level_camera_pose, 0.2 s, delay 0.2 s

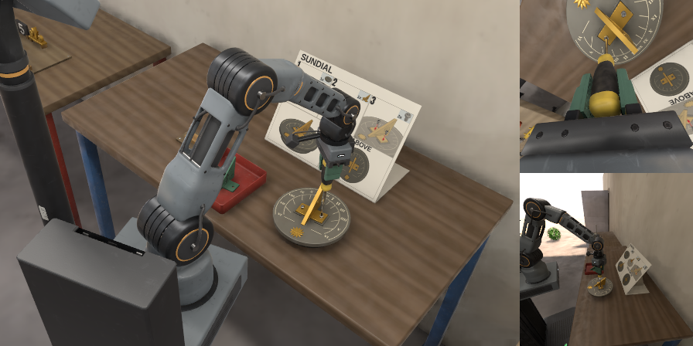R 200 925 1037, 0 100 1, -25 -1 97, 29. Base. Camera 1982, 2 67 74, 100 -3 0
R550731509500600501475499597029 B500500500

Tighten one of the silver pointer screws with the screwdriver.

R550732509500600500566500575000
